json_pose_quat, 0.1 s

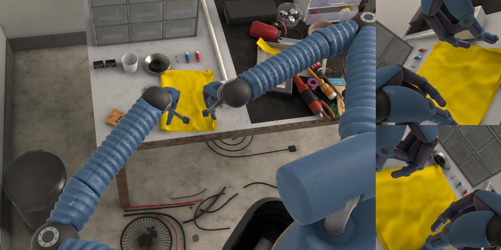R 522 -347 61, -3 1 -100, 85 -52 -3, 17, tips 16 19 144, 15 67 142, 6 34 81, -9 32 71. L 625 -251 55, 1 0 -100, -27 96 0, 17, tips 17 -18 144, 15 -67 142, 6 -34 80, -9 -31 70. Camera 142 472 1370, 27 -47 -84, -82 -57 5
{"right": {"position": [0.522, -0.347, 0.061], "rotation": [0.010, -0.871, -0.490, 0.010], "gripper": 0.017, "thumb": [0.016, 0.019, 0.144], "index": [0.015, 0.067, 0.142], "middle": [0.006, 0.034, 0.081], "ring": [-0.009, 0.032, 0.071]}, "left": {"position": [0.625, -0.251, 0.055], "rotation": [0.003, -0.136, 0.991, 0.000], "gripper": 0.017, "thumb": [0.017, -0.018, 0.144], "index": [0.015, -0.067, 0.142], "middle": [0.006, -0.034, 0.080], "ring": [-0.009, -0.031, 0.070]}}

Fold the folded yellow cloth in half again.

{"right": {"position": [0.509, -0.329, 0.056], "rotation": [0.012, -0.880, -0.475, 0.016], "gripper": 0.020, "thumb": [0.014, 0.015, 0.144], "middle": [0.006, 0.035, 0.081]}, "left": {"position": [0.622, -0.241, 0.054], "rotation": [0.002, -0.131, 0.991, 0.001], "thumb": [0.015, -0.015, 0.144], "index": [0.015, -0.066, 0.142], "middle": [0.007, -0.034, 0.080]}}
